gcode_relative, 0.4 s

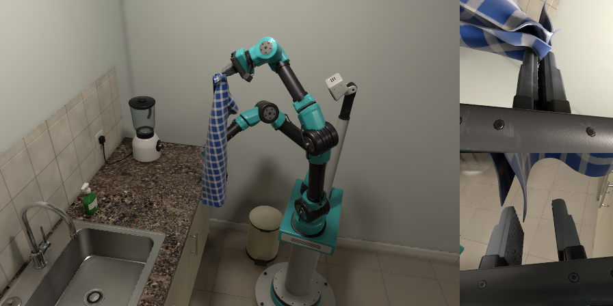R 472 274 1035, -50 84 -21, 86 51 0, 32. L 453 310 1644, 83 16 -53, 49 26 83, 4. Camera 13 1561 2135, 26 -80 -55, -94 -34 5

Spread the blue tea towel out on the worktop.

T1 G91 G1 X-2.4 Y14.3 Z2.3
T2 G91 G1 X0.0 Y0.0 Z0.0 A0.0 B0.0 C0.0 S0.1
